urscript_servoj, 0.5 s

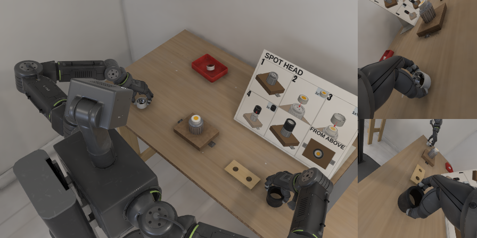R joints 95 67 -104 95 127 -66 -72, 474 -273 53, 0 0 -100, 0 100 0, 48, tips 13 8 104, 20 70 106, 6 68 105, -8 36 47, -18 35 43. L joints 75 101 -91 121 97 -40 -21, 387 378 22, 0 0 -100, -82 57 0, 38, tips 13 -12 104, 20 -63 105, 5 -62 105, -8 -34 51, -18 -33 46. Torso joints 649. Base. Camera -114 -587 1156, 37 53 -76, 78 -62 -5
servoj([1.6633, 1.1619, -1.8131, 1.6607, 2.2146, -1.1493, -1.2650]) # right
rq_move(102) # right
set_thumb([0.013, 0.008, 0.104]) # right
set_index([0.020, 0.070, 0.106]) # right
set_middle([0.006, 0.068, 0.105]) # right
set_ring([-0.008, 0.036, 0.047]) # right
set_little([-0.018, 0.035, 0.043]) # right
servoj([1.3066, 1.7648, -1.5851, 2.1191, 1.6946, -0.6920, -0.3667]) # left
rq_move(134) # left
set_thumb([0.013, -0.012, 0.104]) # left
set_index([0.020, -0.063, 0.105]) # left
set_middle([0.005, -0.062, 0.105]) # left
set_ring([-0.008, -0.034, 0.051]) # left
set_little([-0.018, -0.033, 0.046]) # left
set_torso([0.649])
set_base([0.000, 0.000, 0.0000])

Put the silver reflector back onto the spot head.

rq_move(149) # right
set_thumb([0.014, 0.031, 0.101]) # right
set_index([0.019, 0.060, 0.105]) # right
set_middle([0.006, 0.058, 0.103]) # right
set_ring([-0.009, 0.035, 0.047]) # right
set_little([-0.018, 0.035, 0.042]) # right
servoj([1.3627, 1.7681, -1.4494, 2.1749, 1.7212, -0.8496, -0.2737]) # left
rq_move(181) # left
set_thumb([0.013, -0.020, 0.103]) # left
set_index([0.020, -0.060, 0.105]) # left
set_middle([0.005, -0.058, 0.104]) # left
set_ring([-0.009, -0.035, 0.049]) # left
set_little([-0.018, -0.034, 0.044]) # left
set_base([0.000, 0.000, -0.0001])
